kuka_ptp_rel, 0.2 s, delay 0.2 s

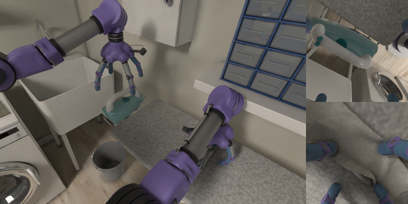R joints 47 20 56 59 -130 49, 701 -486 899, 0 -4 -100, 97 -24 1, 104, tips 0 -62 179, 61 0 177, 0 62 179, -60 0 179. L joints 74 -23 34 48 -141 140, 738 -30 1090, 0 0 -100, -43 -90 0, 195, tips 0 110 179, 110 0 179, 0 -110 179, -110 0 179. Camera 244 -458 1463, 70 36 -61, 48 -88 3

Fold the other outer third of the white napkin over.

R: PTP_REL {A1 -0.04, A2 0.04, A3 0.06, A4 0.06, A5 -0.02, A6 0.02}
R: GRIP(77.2)
R: SET_thumb({thumb_x 0.0, thumb_y 7.2, thumb_z -0.7})
R: SET_index({index_x -11.1, index_y 0.0, index_z -1.0})
R: SET_middle({middle_x 0.3, middle_y -9.9, middle_z -2.2})
R: SET_ring({ring_x 8.8, ring_y 0.0, ring_z -2.0})
